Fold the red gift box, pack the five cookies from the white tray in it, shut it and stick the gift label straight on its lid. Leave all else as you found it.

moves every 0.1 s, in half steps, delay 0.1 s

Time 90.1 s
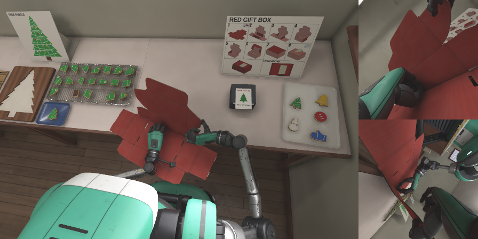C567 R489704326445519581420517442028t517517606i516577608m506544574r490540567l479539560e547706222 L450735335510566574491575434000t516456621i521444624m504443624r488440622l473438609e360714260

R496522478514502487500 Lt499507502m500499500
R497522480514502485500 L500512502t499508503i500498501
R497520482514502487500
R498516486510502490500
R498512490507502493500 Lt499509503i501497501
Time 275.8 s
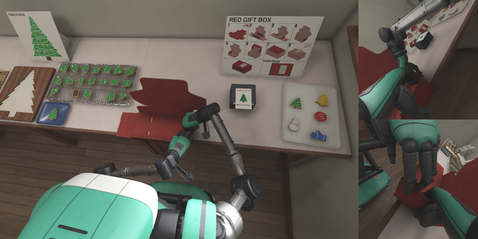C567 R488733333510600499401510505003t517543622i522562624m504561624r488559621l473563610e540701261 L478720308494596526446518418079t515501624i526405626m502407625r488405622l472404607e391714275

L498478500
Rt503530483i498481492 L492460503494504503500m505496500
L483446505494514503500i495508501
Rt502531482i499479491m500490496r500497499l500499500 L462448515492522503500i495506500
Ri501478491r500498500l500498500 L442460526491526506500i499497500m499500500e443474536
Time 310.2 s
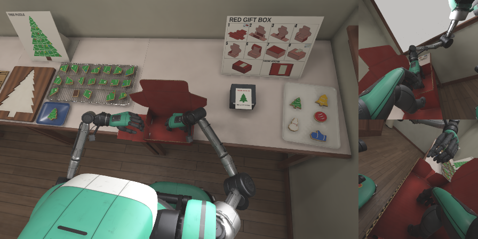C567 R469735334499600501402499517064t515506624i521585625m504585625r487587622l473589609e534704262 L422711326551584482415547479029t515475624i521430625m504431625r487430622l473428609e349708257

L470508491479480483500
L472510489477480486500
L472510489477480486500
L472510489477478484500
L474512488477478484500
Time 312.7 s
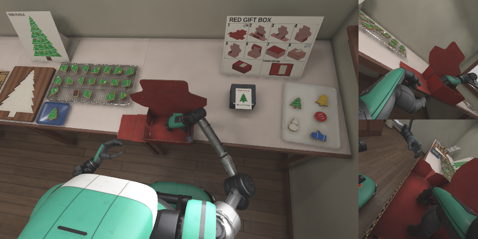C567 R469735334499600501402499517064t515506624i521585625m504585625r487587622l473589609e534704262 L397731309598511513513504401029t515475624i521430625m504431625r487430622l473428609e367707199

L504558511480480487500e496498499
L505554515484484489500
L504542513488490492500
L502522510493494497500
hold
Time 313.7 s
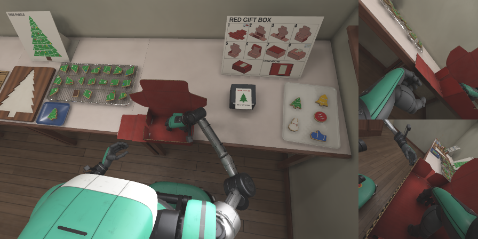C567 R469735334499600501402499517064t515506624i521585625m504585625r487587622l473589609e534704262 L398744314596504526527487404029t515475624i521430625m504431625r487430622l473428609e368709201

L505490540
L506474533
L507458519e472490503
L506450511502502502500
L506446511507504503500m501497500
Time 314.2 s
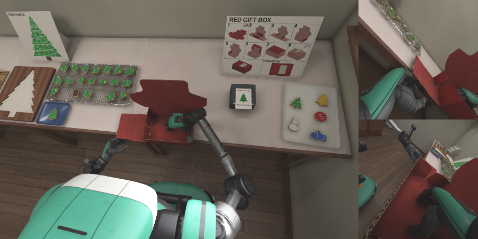C567 R469735334499600501402499517064t515506624i521585625m504585625r487587622l473589609e534704262 L399736319596506526527487404027t515475624i521430625m503434625r487430622l473428609e362708204

L510446512513506504500
L517450513519510505500m501496500
R504528497 L519460513524512508500m500499500
L516470511526512508500
L514480512526514510500m500501500
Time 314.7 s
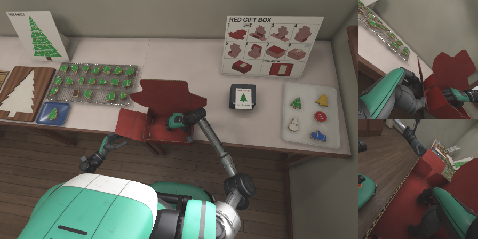C567 R469735334499600501402499517064t515506624i521585625m504585625r487587622l473589609e534704262 L402724322598507519519506402029t515475624i521431625m504430625r487430622l473428609e362710207

L513484514528514509500
L513486516528514509500
L513488514528514509500
L515488514528514509500
L515490514530514509500
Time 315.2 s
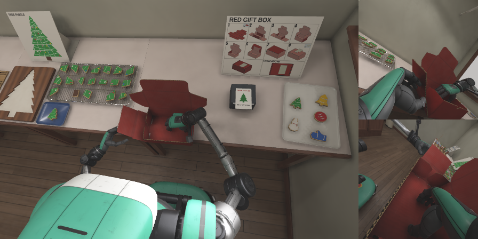C567 R469735334499600501402499517064t515506624i521585625m504585625r487587622l473589609e534704262 L405721324599512510506529405029t515475624i521431625m504431625r487430622l473428609e364714213

L513490516530514511500
L513490516528514511500
L513492516528514509500
L513494516528514509500i501498500
L515492518528514509500
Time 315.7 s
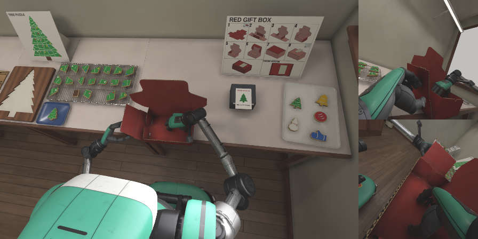C567 R469735334499600501402499517064t515506624i521585625m504585625r487587622l473589609e534704262 L408719327598519502491554416029t515475624i521432625m504431625r487430622l473428609e366718224

L515492518528514511500e491502544
L515492518528514511500
L515492518528514511500i500498501
L518494519528514509500
L516492520528514509500
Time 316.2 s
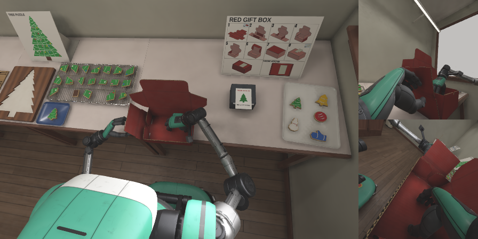C567 R469735334499600501402499517064t515506624i521585625m504585625r487587622l473589609e534704262 L412717330596528495475573436029t515475624i522431625m504431625r487430622l473428609e365719236

L516492522528514509500
L518490521528514511500i499498500
L520492519528514511500
L520494519528512509500
L522494519528512509500
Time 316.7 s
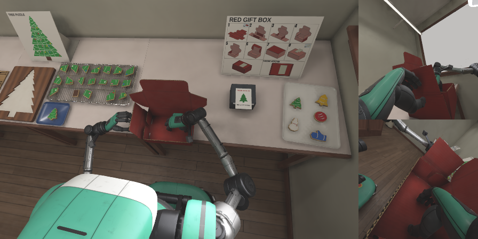C567 R469735334499600501402499517064t515506624i521585625m504585625r487587622l473589609e534704262 L417714335592539492461585464029t515475624i521430625m504431625r487430622l473428609e365718251

L525496516528514511500
L527498514528516511500
L529498513526516510500
L531498515526516512500
L533496515526516512500i501500500
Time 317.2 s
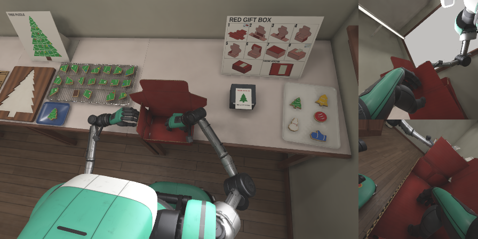C567 R469735334499600501402499517064t515506624i521585625m504585625r487587622l473589609e534704262 L424714338586550491449586493029t515475624i521430625m504431625r487430622l473428609e367716262

L528498511520512509500
L519500507513508506500
L511502504507504503500
Li499498501
hold
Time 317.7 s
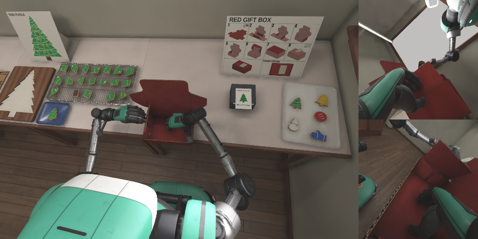C567 R469735334499600501402499517064t515506624i521585625m504585625r487587622l473589609e534704262 L427713339583555491446584507029t515475624i522432625m504431625r487430622l473428609e368714267

hold
hold
hold
hold
Li500497500
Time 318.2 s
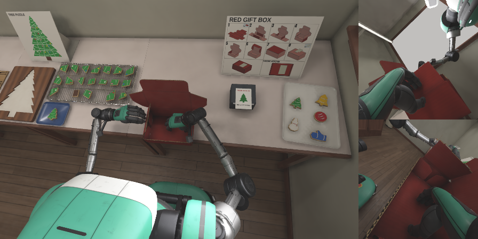C567 R469735334499600501402499517064t515506624i521585625m504585625r487587622l473589609e534704262 L427713339583555491446584507029t515475624i521432625m504431625r487430622l473428609e368714267

L505502505498500502500
L507502505499500504500
L509504505500498510500
L513504506500498514500i499497501
L515504505501498518500i499497501
L515504505501498520500
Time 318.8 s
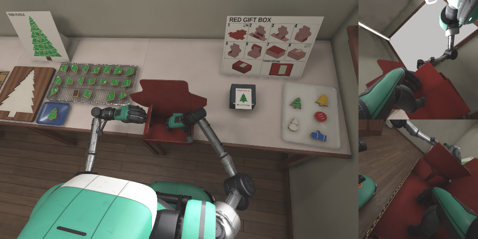C567 R469735334499600501402499517064t515506624i521585625m504585625r487587622l473589609e534704262 L429713339579561492440579508029t515475624i521431625m504431625r487430622l473428609e367713268

L513506506501500520500
L511506506501500520500
L511506504503498520500
L511506502505498519500
L509508503505498519500
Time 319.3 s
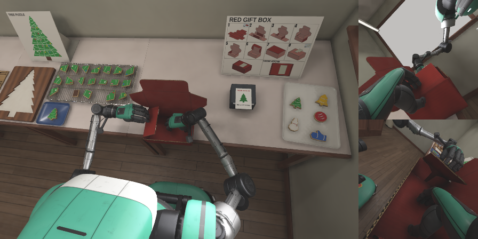C567 R469735334499600501402499517064t515506624i521585625m504585625r487587622l473589609e534704262 L430714340567574494427567510030t515475624i521429626m504431625r487430622l473428609e364712270

L509508503505498519500i500499500
L509508503505498519500
L509510503505498519500i501501500
L509510503507498519500
L507510503507498519500m499500501
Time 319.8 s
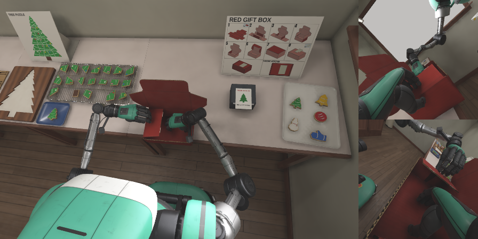C567 R469735334499600501402499517064t515506624i521585625m504585625r487587622l473589609e534704262 L432716340553585499416553513030t515475624i521429626m504431625r487430622l473428609e362710271

L507510503507498519500i500501501
L507512503509498517500i500501500
L507514503509498517500i500502500
L505516503509498519500
L505520503509496519500
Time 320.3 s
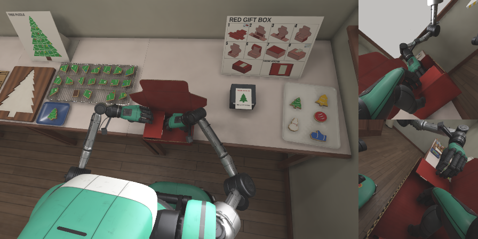C567 R469735333499600501402499517064t515506624i521585625m504585625r487587622l473589609e534704262 L432717340540591508409538516030t515475624i521430626m503431626r487430622l473428609e360708272

R502528500 L505522503511496516500
L504522501511496514500i499503499m501500500
L502518502508498511500
L501512504505498505500
hold
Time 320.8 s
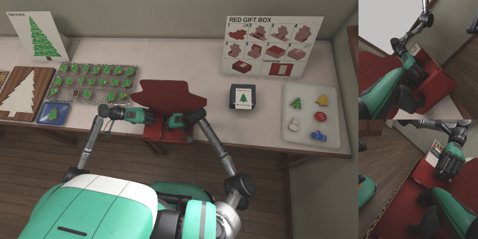C567 R469735334499600501402499517064t515506624i521585625m504585625r487587622l473589609e534704262 L433720340529594517405526517029t515475624i521431625m504431626r487430622l473428609e358708271

L501508504500500502500
hold
hold
L499508504502500502500
L499512504505498505500i501502500
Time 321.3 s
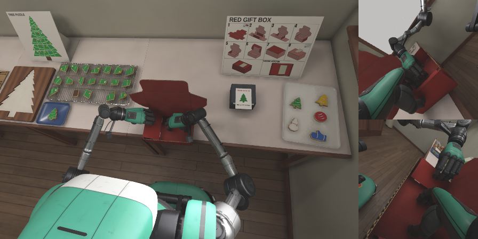C567 R469735334499600501402499517064t515506624i521585625m504585625r487587622l473589609e534704262 L433721340528594518405525517029t515475624i520431625m504431626r487430622l473428609e358708271

L499516504508498509500
L499520504512498510500
L499522504514498512500
L499522504515498514500
L497520505513498514500
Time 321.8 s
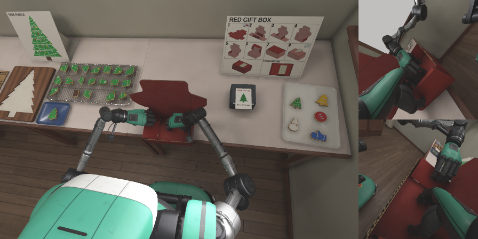C567 R469735334499600501402499517064t515506624i521585625m504585625r487587622l473589609e534704262 L433724341521594527403517518029t515475624i521430625m504431626r487430622l473428609e357708270

L495520505512496512500
L494518503512496512500
L492516503513496514500
L493514505511494514500i499503500
L493512505511494514500
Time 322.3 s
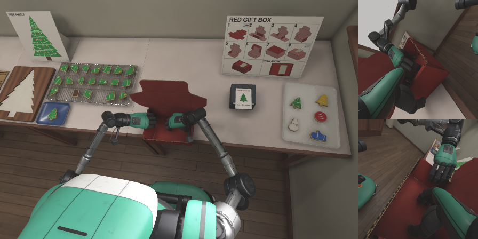C567 R469735334499600501402499517064t515506624i521585625m504585625r487587622l473589609e534704262 L431728341508591540401502515030t515475624i521429626m504430626r487430622l473428609e355708267

L491512506508494513500i499505499
L489512506506496509500m499502499
Li500508499
Li500510499m500504499
Li501511498
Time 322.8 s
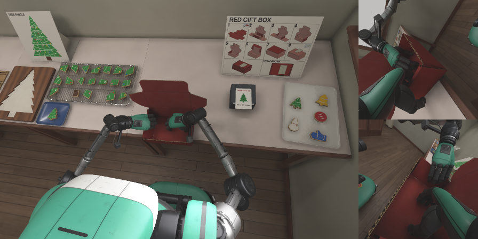C567 R469735334499600501402499517064t515507624i521586625m504585625r487587622l473589609e534704262 L430728341501589545401495512033t515475624i520426626m503428626r487430622l473428609e354708267

Lm501505499
Li501512498
Li500513498m500505499
L491508508m500506499
L491506508i500514497
L493504507i500514497
L491500508i500515497
L491496508m500505499
L491494508i499514497
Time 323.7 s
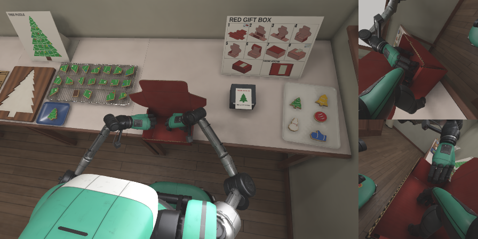C567 R469735334499600501402499517063t515508624i521587625m504585625r487587622l473589609e534704262 L430728341500589545401494512030t515475624i522429626m504431625r487430622l473428609e354708267

L491494506
L489494506i499513496
L487496506m500503498
L487498506m500503498
L487500504m500503498
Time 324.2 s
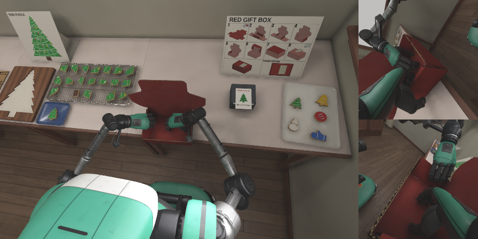C567 R469735334499600501402499517062t515510624i521588625m504586625r487587622l473589609e534704262 L429727342500589545401494512029t515475624i521430626m504431625r487430622l473428609e353707267

L487500504i499514496
L489502506i499515496
Rm500500501
hold
Li499515496
Lm501502500
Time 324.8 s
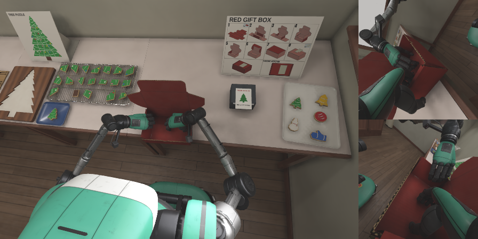C567 R469735334499600502401499517060t515512623i521588625m504586625r487587622l473589609e534704262 L428727341500589545401494512029t515475624i521430625m504431625r487430622l473428609e353707267

hold
L495502507498498500500
L499502506494498499500
L505506505489500498500
L507508505487500498500
L507510505485502496500m499499500
L505512505485502496500i500509498m499498501
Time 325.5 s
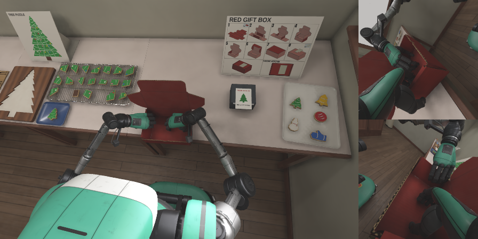C567 R469735334499600502401499517060t515512623i521588625m504586625r487587622l473589609e534704262 L430728341501592538401496512025t515475624i520436624m505433625r487430622l473428609e355707269

L501516506485502496500i501506499
L499520504485502496500i501503500
L499518504487500498500i501502500m500499500
L499514504490500500500i500501500
L499510504i500499500
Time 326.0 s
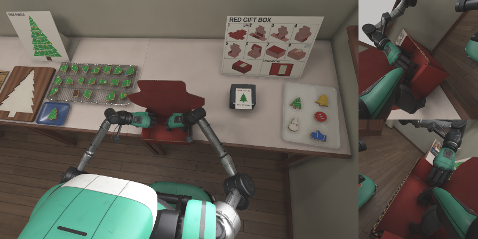C567 R469735334499600502401499517060t515512623i521588625m504586625r487587622l473589609e534704262 L431731341505596528401501514026t515475624i521437624m504431625r487430622l473428609e357707272

hold
Li500499500
Li500499500
Lt500499501m500503500r500504500l500503500
Lt500496501i500498501m500505500r500506500l500505500
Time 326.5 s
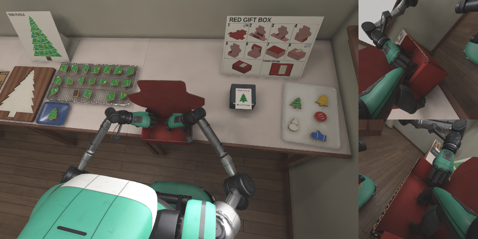C567 R469735334499600502401499517060t515512623i521587625m504585625r487587622l473589609e534704262 L431732341505596526401501514027t515475624i521433625m504431625r487431622l473429609e358707272

Lm500505500r500506500l500505500
Lt500494500m500505500r500506500l500505500
Lt500494500m500500499r500506500l500505500
Lt500494500r500506499l500505500
Lt500492498i500505499m500504499r501503499l500503500
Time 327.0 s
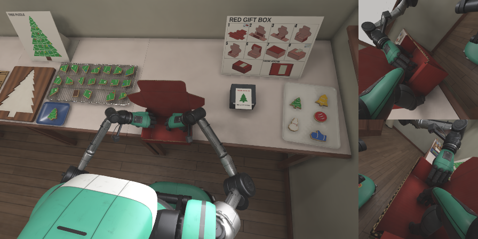C567 R469735334499600502401499517060t515512623i521587625m504585625r487587622l473589609e534704262 L431732341505596526401501514021t515470625i521432626m504435625r487438623l473437609e358707272

Lt502476490i499514496m501509498r501504498l500501500
Lt505462480i499521493m501513496r501506498
Lt505459477i499521492m501513495r501508497
L504500501500500498500t505460478i499519493l500501500
L508498501t505465480m500508497l500502500
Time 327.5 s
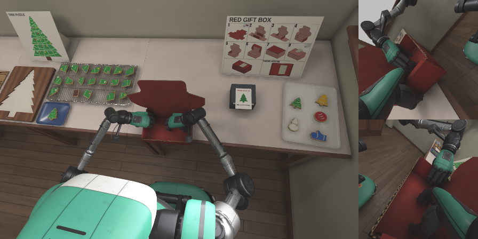C567 R469735334499600501401499517060t515510624i521586625m504584625r487587622l473589609e534704262 L429733342505596526401501514003t516461622i521442623m505442623r488443621l473439609e357707271

hold
hold
Lm500508496
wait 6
Lt504466481m501509496r500504498
hold
hold
L508498501502500498500t503469484i500511496m500508496
L506500501506500497500t503471485i500510496r500503499
L506500499509502494500t502473487i500509497m500507497
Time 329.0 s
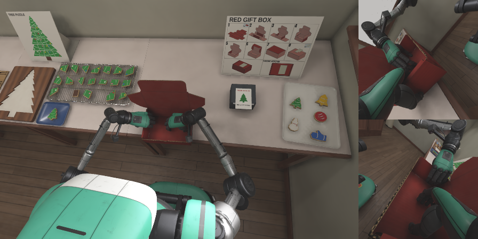C567 R469735334499600501401499517060t515510624i521586625m504584625r487587622l473589609e534704262 L430732341505596527401501514003t516461623i521443623m504443624r488443621l473440609e357708271

L504500497511502494500t502474488i500508497
L502500498511502494500t502475488
L502500498513502494500t502476489
L502500498513502492500i499508497
L500500498513502492500
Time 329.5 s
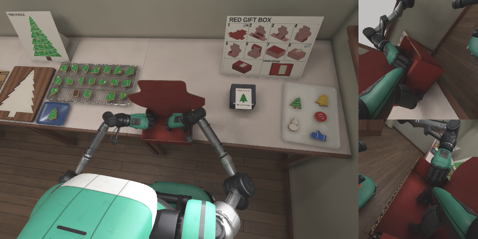C567 R469735334499600501401499517060t515511624i521586625m504585625r487587622l473589609e534704262 L429732341511592537401505516003t515461623i521442624m504442624r487443621l473440609e354709265

L500502500509500494500t502478490m500508495r501504498
L500502500508500497500r501505498
Li500508497
Lt502477490i500510497m501510495l500501500
hold
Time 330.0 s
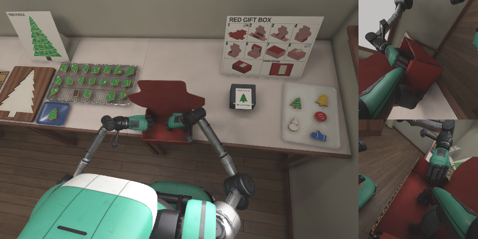C567 R469735334499600501401499517060t515511624i521587625m504585625r487587622l473589609e534704262 L429732341514590542402507517003t515461623i521442624m504442624r487442621l473441609e353709263

hold
L500504500
L500510502
L500516502
L500522500
L500528500
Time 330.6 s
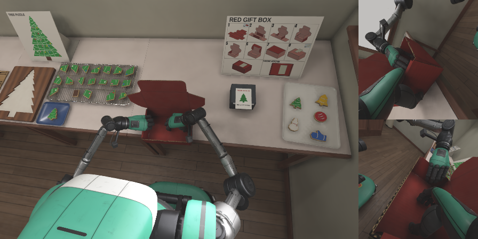C567 R469735334499600502402499517060t515511624i521587625m504585625r487587622l473589609e534704262 L429733341514590542402507517003t515461623i521442624m504442624r488442621l473441609e353709262

L500532500t504474488i499511496m500507498r500503499l500501500
L500534500
L500536502
L500538502
hold
hold
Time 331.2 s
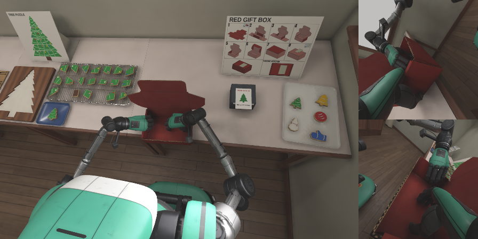C567 R469735334499600502402499517060t514511623i521587625m504585625r487587622l473589609e534704262 L429733341513590543402507516003t514461623i520442624m503442625r487442621l472441609e353709262

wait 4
L500538502
hold
hold
R502502500t501505501i500491500m500495500r500495500l500495500
R500476500t502517499i500485499m500492499
R497446505t503528495i500480498m500489499
R497430505t500496500i500503500m500501500
R501506504m500504501 L501502504500500500500
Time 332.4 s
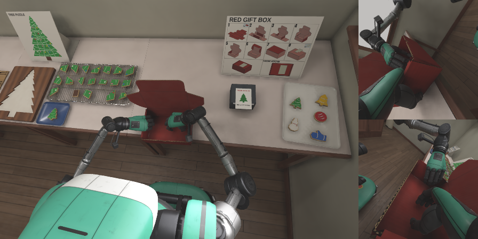C567 R469727333499600501401499517027t517531622i521570624m504576624r487582622l473584609e535702265 L429734341514589543402507516003t514461623i520442624m503442625r487442621l473442609e353709262

hold
hold
R500496500
hold
hold
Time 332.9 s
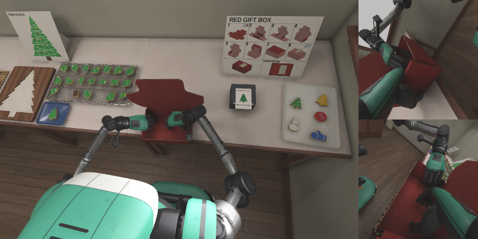C567 R469730334499600501401499517053t515513624i521581625m504581625r487582622l473584609e535703263 L429733342513590543402507516003t515460623i520441624m503442625r487442621l473442609e353709262

L500510498500500502500
L502514498501500506500
L502518498499500506500
L500518498499500504500
L500520498
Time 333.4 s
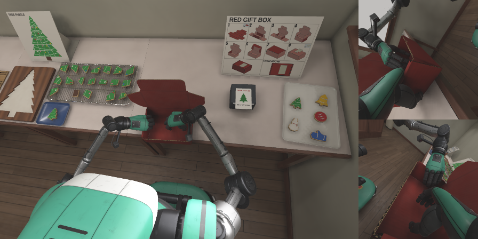C567 R469730333499600501401499517054t515513624i521581625m504581625r487582622l473584609e535703263 L429733342510590543401504516003t514460623i520441624m503442625r487442621l473442609e353709263

hold
hold
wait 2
R498488500
R494474499
R494456499
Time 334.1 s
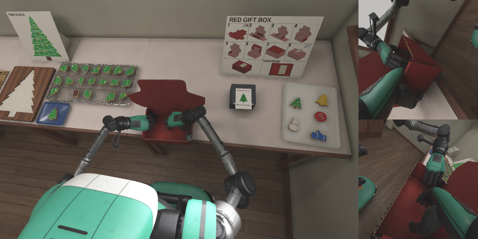C567 R468728333499600501401499517054t515513624i521581625m504581625r487582622l473584609e535702264 L429733342510590543401503516003t514460623i520442624m503442625r487442621l473442609e353709263

R496442501498500502500
R507432503496500515500
R515432505495498527500
R523438506491498532500
R528442507489500532500
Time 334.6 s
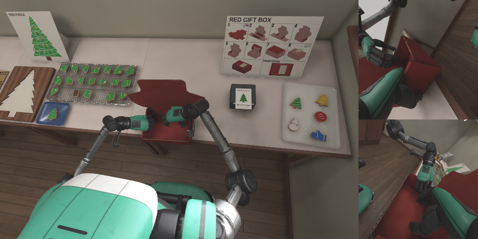C567 R469712333486599498402486516054t515513624i521581625m504581625r487582622l473584609e536700266 L429733342510590543401503516003t514460623i520442624m503442625r487442621l473442609e353709263

R534448510489504532500
R537452512487506531500
R539454514487506529500
R542454517487506531500
R544458519487508531500
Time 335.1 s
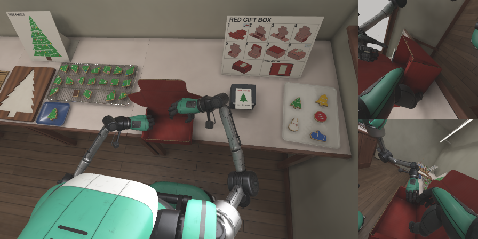C567 R478697335458590490411461523054t515513624i521581625m504581625r487582622l473584609e537699265 L429733342510590543401503516003t514460623i520442624m503442625r487442621l473442609e353709263

R542464519485508529500
R538472518485508529500
R533476517487508529500
R529484515486512527500
R525490514484514527500
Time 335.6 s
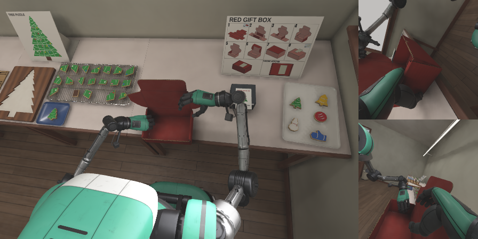C567 R487688339434574484427442535054t515513624i521581625m504581625r487582622l473584609e537700265 L429733342510590543401503516003t514460623i520442624m503442625r487442621l473442609e353709263

R522494512484516525500
R520494509484516525500
R520494509484516525500
R520496509484516525500
R518496511484516525500
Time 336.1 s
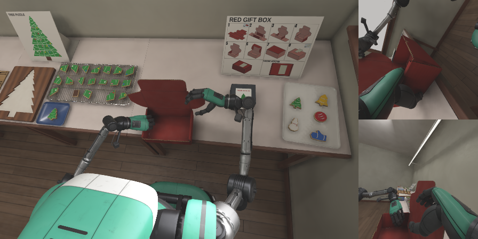C567 R493685341417553486448433554054t515513624i521581625m504581625r487582622l473584609e535705260 L429733342510590543401503516003t514460623i520442624m503442625r487442621l473442609e353709263

R516496511484516525500
R514498512482516525500
R514498512482516525500
R513498514484516525500
R511496516486516523500
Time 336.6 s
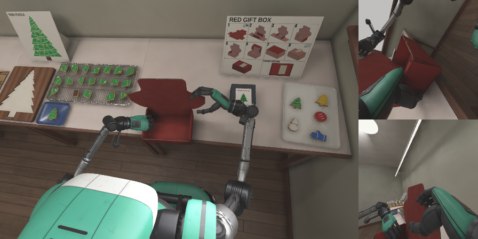C567 R497683344405531493473433570054t515513624i521581625m504581625r487582622l473584609e532710254 L429733342510590543401503516003t514460623i520442624m503442625r487442621l473442609e353709263

R510496521486514523500
R507494527487512519500
R501494551492506512500
R496492568498500502500
R480492558505492493500
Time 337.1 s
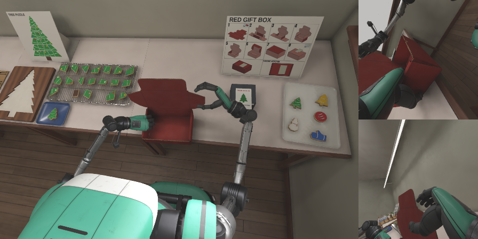C567 R498681353401515500490438578054t515513624i521581625m504581625r487582622l473584609e528709260 L429733342510590543401503516003t514460623i520442624m503442625r487442621l473442609e353709263

R466494536507486484500
R445494520508482478500
R431494512510480476500
R435496509516484477500
R446496507521488482500
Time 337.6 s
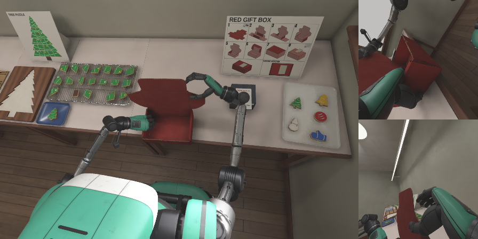C567 R487679360405529488472436571054t515513624i521581625m504581625r487582622l473584609e527702271 L429733342510590543401503516003t514460623i520442624m503442625r487442621l473442609e353709263

R462498505520492486500
R476498502515496491500
R488498502507498495500
R496500503
hold
